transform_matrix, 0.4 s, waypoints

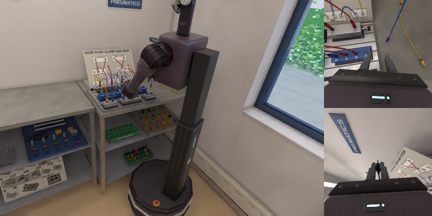R 521 -373 1231, 96 28 10, 14 -13 -98, 13. L 361 -211 969, 48 -32 -82, -55 -83 0, 40. Base. Camera -481 1031 1612, 43 -75 -51, -82 -56 14
right matrix: 0.262 0.138 0.955 0.521 -0.952 -0.125 0.279 -0.373 0.158 -0.983 0.098 1.231; gripper: 0.013
left matrix: 0.678 -0.552 0.484 0.361 -0.452 -0.834 -0.317 -0.211 0.579 -0.004 -0.815 0.969; gripper: 0.040
base: 0.000 0.000 0.000

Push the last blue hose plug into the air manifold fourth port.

right matrix: 0.274 0.160 0.948 0.500 -0.955 -0.068 0.288 -0.362 0.110 -0.985 0.134 1.248; gripper: 0.007
left matrix: 0.678 -0.552 0.485 0.361 -0.452 -0.834 -0.318 -0.211 0.579 -0.004 -0.815 0.969
